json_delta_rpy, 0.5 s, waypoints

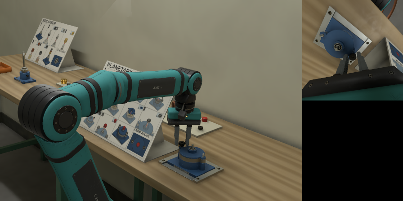R 244 -242 80, 0 0 -100, 15 99 0, 27. Base. Camera -1027 165 696, 92 -21 -33, -20 -98 5

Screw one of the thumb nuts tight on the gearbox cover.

{"arm": {"position": {"x": 0.4, "y": 0.0, "z": 0.7}, "rotation": {"roll": 0.1, "pitch": 0.0, "yaw": 5.0}, "grip": 0.11}, "base": {"forward": 0.0, "left": -0.2, "turn_left": 0.0}}
